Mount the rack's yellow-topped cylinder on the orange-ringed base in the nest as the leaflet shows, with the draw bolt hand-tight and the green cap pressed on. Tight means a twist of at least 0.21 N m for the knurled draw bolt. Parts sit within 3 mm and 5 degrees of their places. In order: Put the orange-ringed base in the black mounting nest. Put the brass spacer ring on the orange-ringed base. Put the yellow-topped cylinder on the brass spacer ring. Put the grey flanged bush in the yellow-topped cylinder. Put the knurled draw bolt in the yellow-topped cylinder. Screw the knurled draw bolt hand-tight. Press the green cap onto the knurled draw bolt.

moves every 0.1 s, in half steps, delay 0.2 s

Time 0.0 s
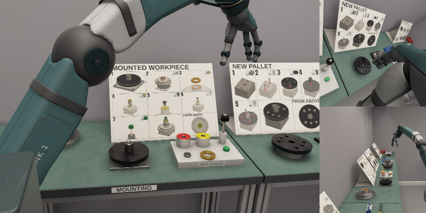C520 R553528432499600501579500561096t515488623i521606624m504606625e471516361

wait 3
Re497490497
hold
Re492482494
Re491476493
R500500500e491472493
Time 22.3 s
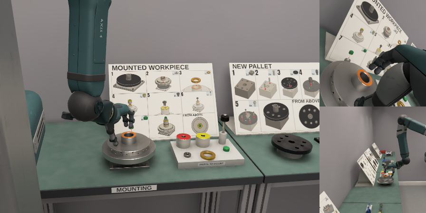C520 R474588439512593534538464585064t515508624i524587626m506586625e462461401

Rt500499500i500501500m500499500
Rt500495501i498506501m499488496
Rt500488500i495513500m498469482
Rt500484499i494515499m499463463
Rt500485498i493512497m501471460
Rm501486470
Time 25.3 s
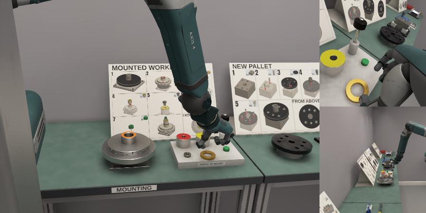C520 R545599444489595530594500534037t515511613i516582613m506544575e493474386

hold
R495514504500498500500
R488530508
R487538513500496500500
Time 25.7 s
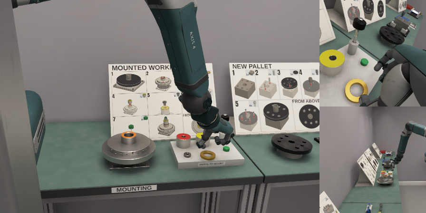C520 R545600444489595530594500534037t515511613i516582613m506544575e493475386

R490538514
R493534511500498500500
R496526508
R499514503
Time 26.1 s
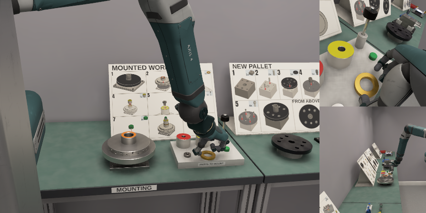C520 R543608447488595529593500536037t515511613i516582613m506544575e493482389

hold
hold
R500506500t501505494i501495494
hold
Ri500495495
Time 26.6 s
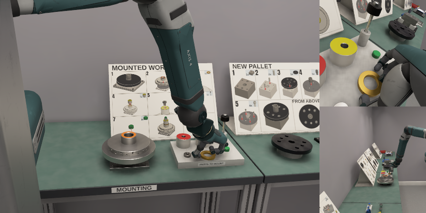C520 R542610447488595529593500536037t515511612i516582613m506544575e494483390

R501496497t500503499i500496499
R499488498t499499501i500495500
R497484499i501495500
R484476501500498500500t500502499i500499499
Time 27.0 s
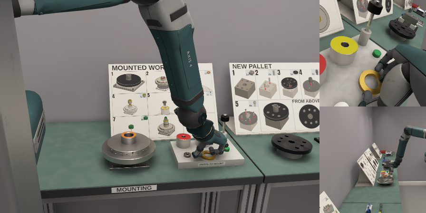C520 R542610447488595529593500536028t516517607i516576608m506544575e493483389

R463466502500494500500t501507498i501496498m500500497
R436460503500490500500t501502499i501495500m500500499
R414460502500488500500t501505500i500496501
R402462504500486500500i500496501m500500501
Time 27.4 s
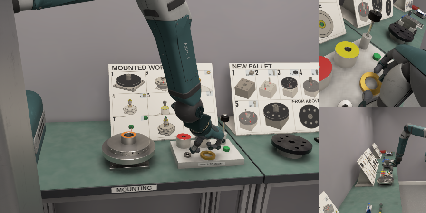C520 R534603447487595529592500540022t516520606i517570606m506544573e490474390

R396464506500484500500i500496501m500500501
R392466506499482503500t501504500i501495500
R390470506499482503500t501504500i501495500
R388474507501482502500i501495500
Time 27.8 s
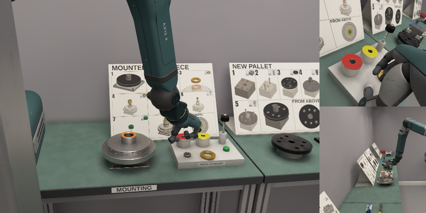C520 R516596447485595528587499549017t517523607i517566608m506543574e480463392

R389476509501480502500t500504500i500495500
R394482507500480500500t500504500i500495500
R405488505500482500500t500504500i500495500
R424498505499486503500t500504500i501495500
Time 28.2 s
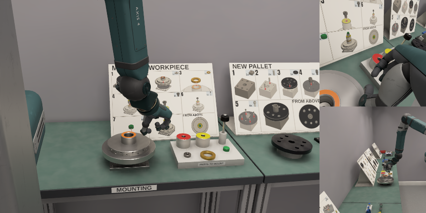C520 R493590448481595525580500561009t517528607i518560608m506543574e469456394

R445508506499490503500t500504500i501495500
R470508504t500504500i501495500
R488502502500498500500t500504499i500495499
Rt500504499
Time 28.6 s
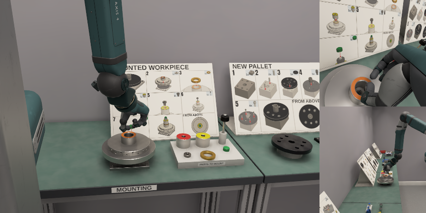C520 R478590448478595523573500568000t517533607i519554608m506543574e463455397

Rt500504500
Rt500504500i500499500
Rt500504500
R515502499500502500500t500490500i498515500
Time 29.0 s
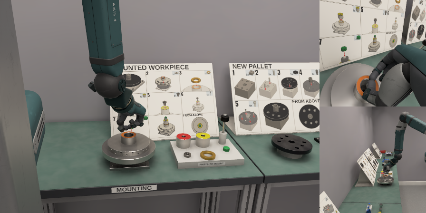C520 R478590448478595523573500568000t517537607i519551608m506543574e463455397

R542502498500508500500t499479500i497527499
R568504495499512498500t497476506i496526506
R588508493497514499500t497484505i497519505
R600512491497516497500t498490504
